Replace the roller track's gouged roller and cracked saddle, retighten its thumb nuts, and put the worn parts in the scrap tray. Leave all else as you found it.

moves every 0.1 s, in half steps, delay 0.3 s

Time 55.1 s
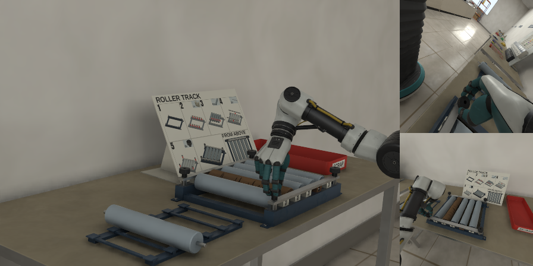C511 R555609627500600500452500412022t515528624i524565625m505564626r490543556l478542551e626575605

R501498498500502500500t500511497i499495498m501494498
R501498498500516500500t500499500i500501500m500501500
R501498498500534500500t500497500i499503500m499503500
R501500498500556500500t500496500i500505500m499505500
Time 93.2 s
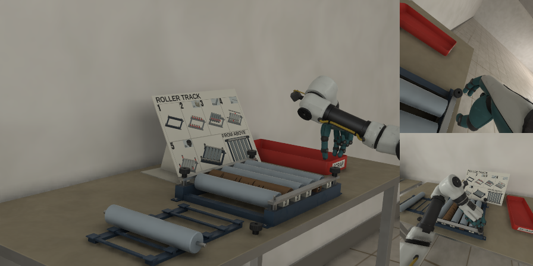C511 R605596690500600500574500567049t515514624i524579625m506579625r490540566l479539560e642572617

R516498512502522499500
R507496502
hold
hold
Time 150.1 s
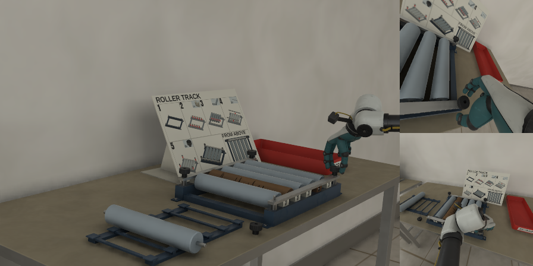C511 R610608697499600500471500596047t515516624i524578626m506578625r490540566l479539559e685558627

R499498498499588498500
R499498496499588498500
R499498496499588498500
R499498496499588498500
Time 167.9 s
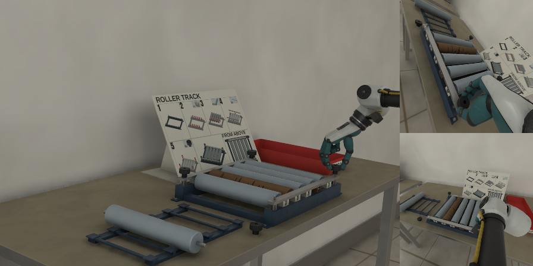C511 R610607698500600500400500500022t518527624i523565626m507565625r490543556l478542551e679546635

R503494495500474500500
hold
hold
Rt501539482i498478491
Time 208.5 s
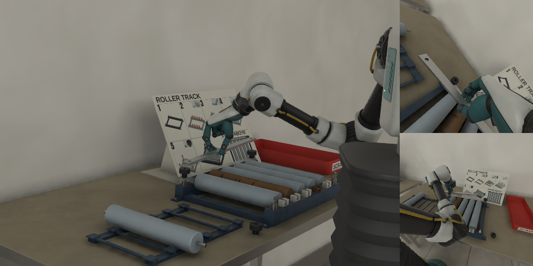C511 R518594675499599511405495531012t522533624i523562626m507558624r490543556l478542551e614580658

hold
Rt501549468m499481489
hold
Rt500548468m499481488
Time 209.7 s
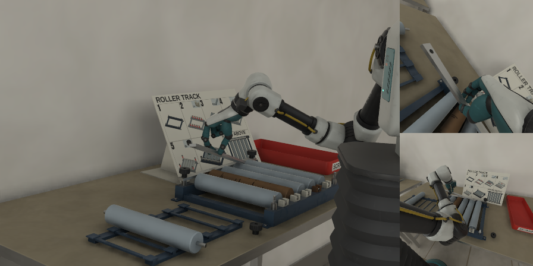C511 R517595676499599511405496532011t517535624i523563627m505560625r490543556l478542551e614580659

R500530492522502498500
R503530495523500500500
R504528499521500501500
R506526500519500501500
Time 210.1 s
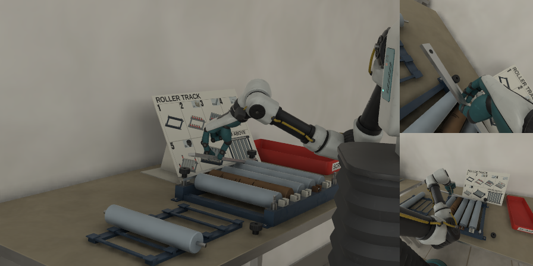C511 R517599675500598520406494532011t517535624i523563627m505560625r490543556l478542551e612586649

R507522504516502500500
R510518506516500500500
R514514513512500499500t507546471m499475484
R519512518510500499500
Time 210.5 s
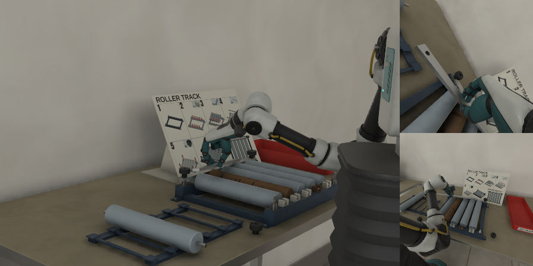C511 R518605676501594533406489532011t514535623i523562626m505561626r490543556l478542551e613591640

R521506525t516543474i495470484m498473483
R524506529504500499500t512527481i499496499m498477487
R522500527i500500502
R520500521502500499500t512528480i500498501m497475486
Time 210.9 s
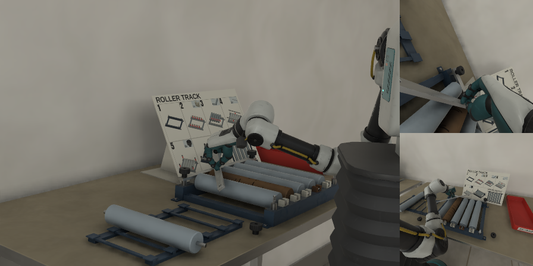C511 R520608678501591541406487531000t509554616i520538615m506559624r490543556l478542551e617591638

R514498515t511528479i499495498m497474485
R509498512t505488509i504513509m499496501r500497510l501497509
Rt505488508
Rm499494500
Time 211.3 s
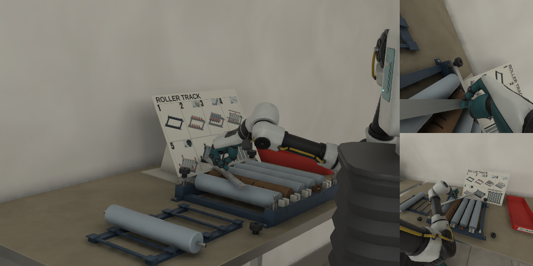C511 R524609684502590543406487531000t510555616i520537617m507560624r490543556l478542551e622589645

R499500498m500491499
Rt504496502i501503501m500493498
Rt506518492i498493497m499486492r500500499l500501498
Rt508529484i497489494m498482488r500500497l500500497
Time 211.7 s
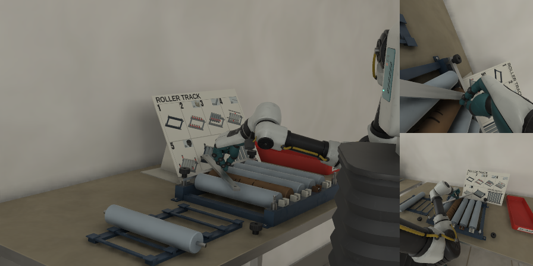C511 R526609686501590543406487531000t511549622i522546624m506559627r490540565l479539559e624587648

Rt510538474i495484490m497476484
Rt511540468i494481487m497472481r500500497l501500497
Rt512540469i495482488r500500497
R503490497t511539469i495485490l501501498
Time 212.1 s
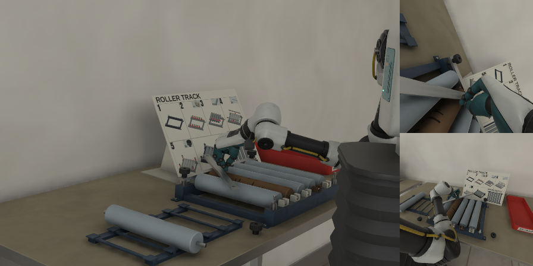C511 R526609686502590543406487531000t512551622i522544623m506557627r490540564l479539558e624587648

R510480497t511538469r500500497l500500498
R514468498t511537470i496486491l500500498
R512458497r500501497l500500498
R507462494l500501498
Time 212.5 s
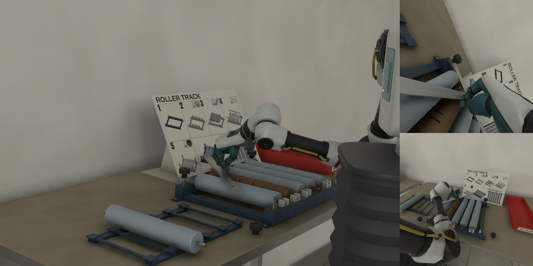C511 R526609686502590543406487531000t512554620i521540621m507557627r490540561l479539555e625587648

R503476495r500501498
R501490496r500501499l500501499
Rt511538470r500501499l500501499
hold
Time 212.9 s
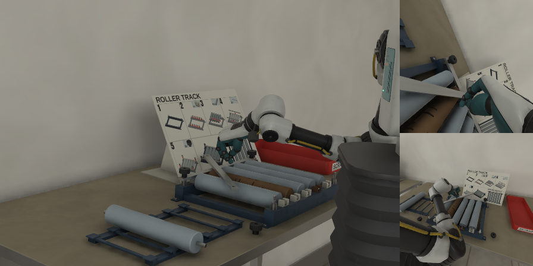C511 R528603686501590543406487531000t512554620i521540621m507557627r490541558l479540552e626585652

R499496498r499501499l500501500
Rt511537470l500501500
R499496490498496499500t509531477i497490494m498477485r500501500l500500501
R500496477493492498500t505506494i501507501m499493493r500500503l501499504
R499494459487484497500t503477504i504525505m500510498r501497506l501498506
R500492444480476495500t503467505i503530505m500515499r500498505l501498507
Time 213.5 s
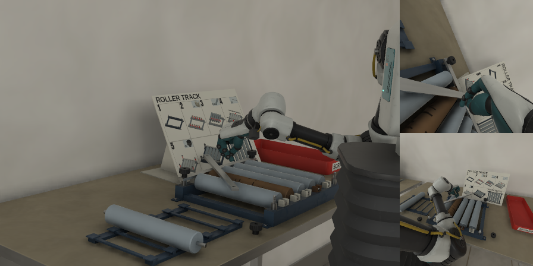C511 R528602685502590543406487531000t512554620i521541621m507557627r490542556l478542551e626585653

R499490434476470494500i502525504
R500490432474468495500i500512500r500500502
R502490429474470495500r500500502l500500501
R502490431473470493500i500502500r500500502
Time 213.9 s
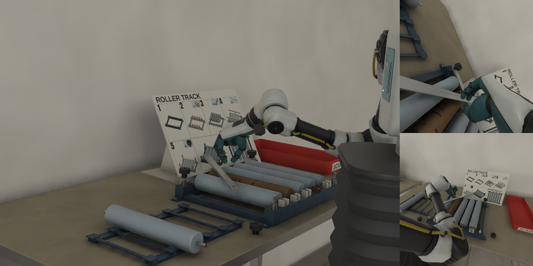C511 R528601677499594534402492520020t514531624i524566626m506569625r490540562l479539558e627584654

R500490430473470493500r500500502
R498490430473470493500r500500502
R495498435476472494500
R495508441478474496500
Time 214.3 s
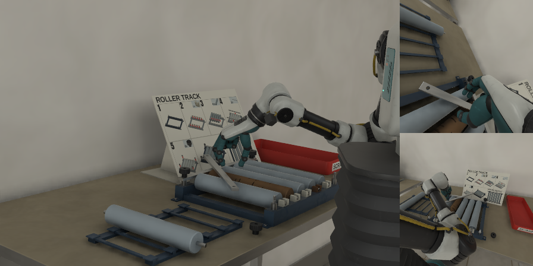C511 R528600664498598518400498501037t515521625i524572625m506573625r490540564l479539559e629579660

R497520457482482496500
R498530476491490498500
R500528492
hold
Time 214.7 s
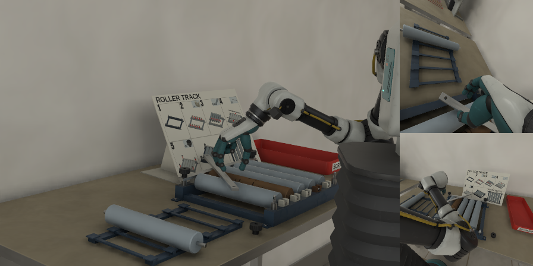C511 R528601652500600503401500483037t515521625i524573625m506573625r490540566l479539559e627578662

R499502498
hold
hold
hold
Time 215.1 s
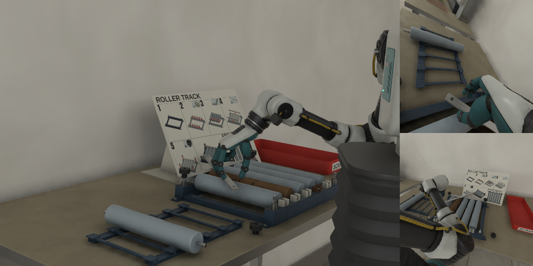C511 R528605650500600500402500481037t515521625i524573625m506573625r490540566l479539559e628580659

hold
R499502498
R499506498499500498500
R499512498
R497516497501500496500
R498518499501500496500
R498518499502500493500
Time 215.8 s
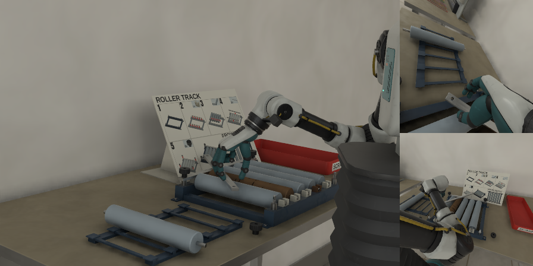C511 R528606650501600500402501481037t515521625i524573625m506573625r490540566l479539559e628581658

R498514499
R498510499
R499506498
hold
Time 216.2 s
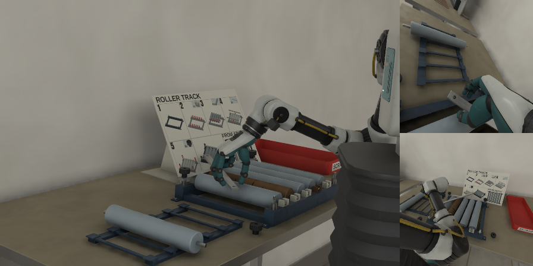C511 R528610650504600501402504481037t515521625i524573625m506573625r490540566l479539559e626583655

hold
hold
Rt500506500i500495500m500495500
hold
Rt500506500i500495500m500495500
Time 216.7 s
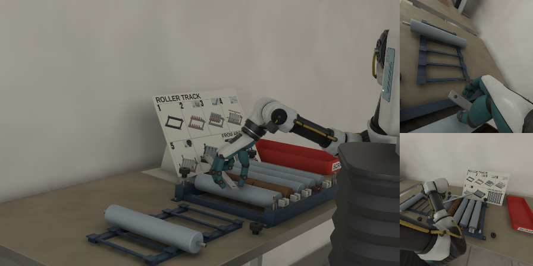C511 R528611650505600501402505481037t515521625i524573625m506573625r490540566l479539559e625584653

Rt500505500i500495500m500495500
Rt500505500i500495500m500495500
Rt500505500i500495500m500495500
Rt500505500i500494500m500495500
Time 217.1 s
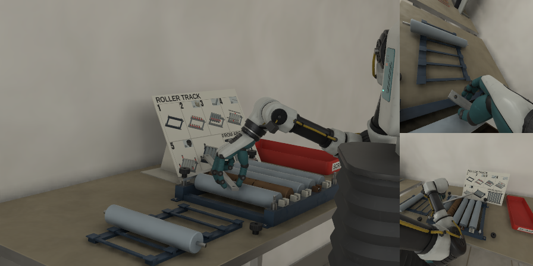C511 R528611650505600501402505481025t515527625i524567625m506568625r490540566l479539559e625584653

Rt500500499i500499500m500498500
Rt501510497i499496498m500496498r500500499l500500499
Rt502520493i498492497m500493496r500500497l500500497
Rt503527490i498488496m500489495
Ri498488496r500500497l501500497
Ri498487496r500500497l501501498
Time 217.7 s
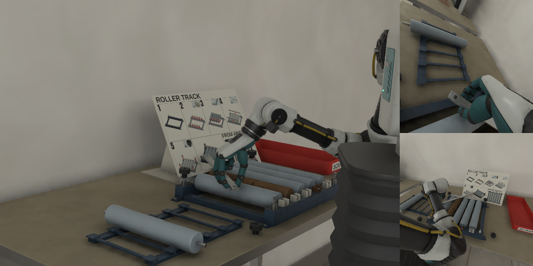C511 R528611650505600501402505481017t515530624i524562626m506562625r490540566l479539559e625584653

Rt502524491l501501498
R497496495500504500500m499488495r500500497l500500498
R492496492500508500500
R485496490500512500500r500501497l500500498
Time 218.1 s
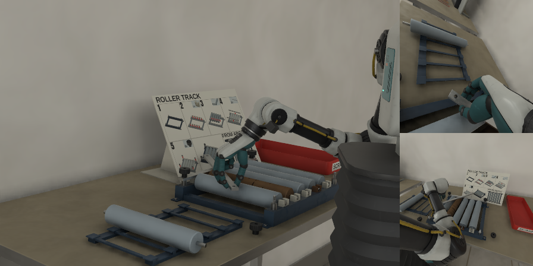C511 R528611650505600501402505481014t515533624i524562625m507562625r490540562l479539556e625584653

R482498486501514502500
R479498485501516502500
R479498485501516502500r499501498l500501499
R477496485501516502500
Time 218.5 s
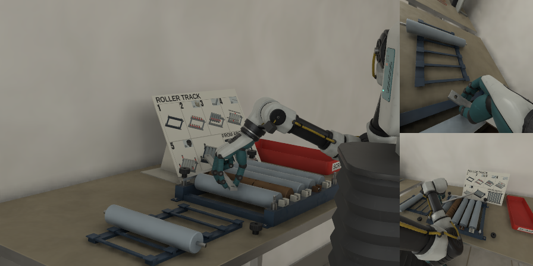C511 R527611649505600501401505485014t515532624i524562625m507562625r490540559l479540553e623587649

R480498487501516504500
R479498485501518504500t503524491r500502499l500501499
R479498485501518502500
R479498485501516502500
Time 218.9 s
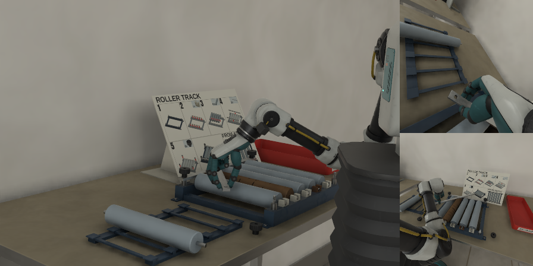C511 R523611647503600500400503495014t515532624i524562625m507562625r490542557l479541552e618591640

R482496486501516502500
R486496487501514502500
R489496489501510502500
hold
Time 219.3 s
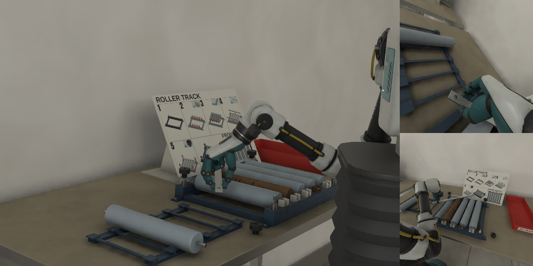C511 R519611645501600500400501507014t515532624i524561625m507562625r490543556l478542551e614594630

hold
R499498498
hold
hold
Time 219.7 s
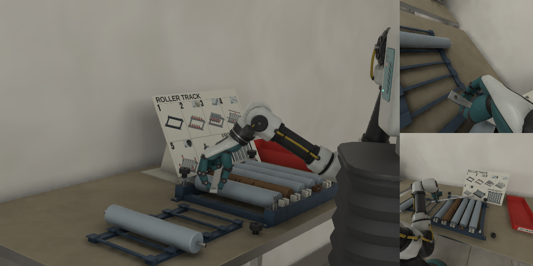C511 R516611643500600500401500513014t515532624i524561625m507562625r490543556l478542551e611595624

hold
Rt502513496i499494498m499494497
Rt501500500i500499500m500499500
Rt500498500i500502500m500502500
Rt500496500i500504500m500504500
Rt500492500i500510500m500509500r500499502l500499501
Rt500492500i500508500r500496504l501497503
Rt500495500m500504500r500499505l501498505
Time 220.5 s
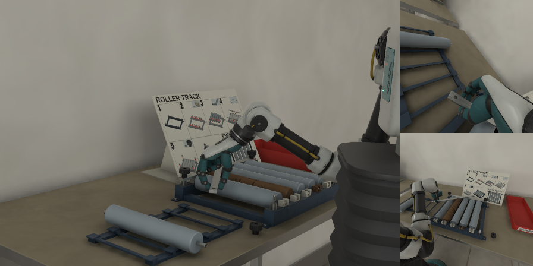C511 R516611643500600500401500513018t515530624i524563626m507564625r490543556l478542551e611595624

Ri500501500r500499503
Rr500501504l500500502
Rr500501503l500500502
Rr500501503
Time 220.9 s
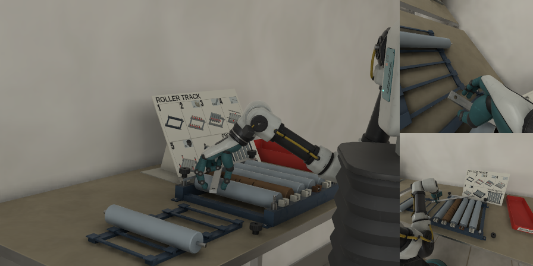C511 R516611643500600500401500513034t514523624i524572626m507572625r490541560l479539555e611595624

Rr500500502l500500502
R501490498l500500502
R501478498r500499501
R501468504r500499501l500500502
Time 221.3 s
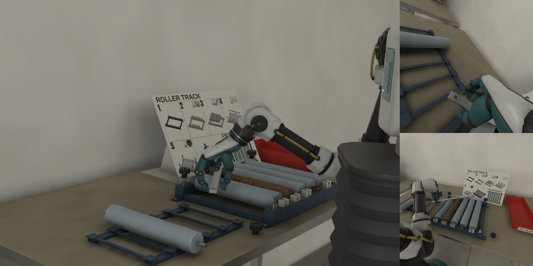C511 R516611643500600500401500513034t514522624i524572626m507571625r490542564l479539557e611595624

R501464518t501500500
R502470537r500499501
R504482555
R507494564
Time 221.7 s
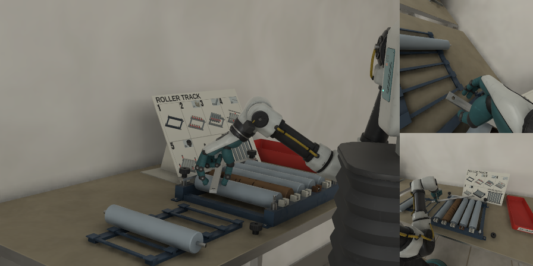C511 R516608644500600500401500514034t514522624i524572626m507571625r490541565l478539559e610594625

R510498570500498500500
R510498568
R508496568
R507496566500498500500
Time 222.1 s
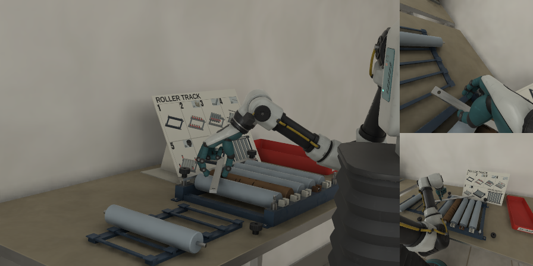C511 R517605654500600500401500513034t515522624i524572626m507571625r490540566l478539560e612590640

R507496566
R507498566
R507500566
R504504555500498500500
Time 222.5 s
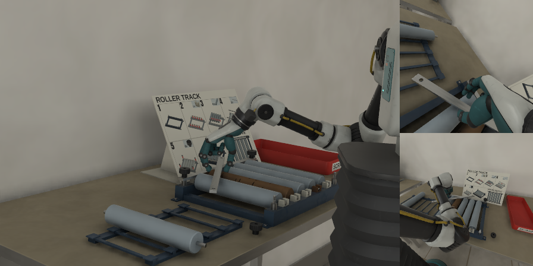C511 R519605668500600500401500512034t515522624i524572626m507571625r490540566l478539560e619581658

R504512532
R501514510
hold
hold
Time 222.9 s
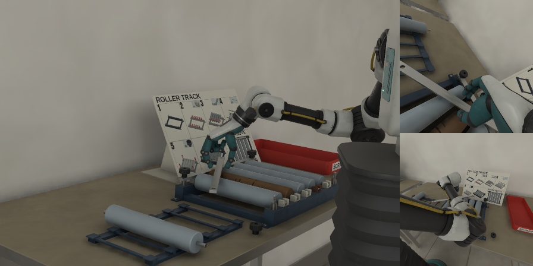C511 R520606680501600500401501511034t515522624i524572626m507571625r490540566l478539560e623570671

R499498498
hold
hold
hold
R499500496i500498500
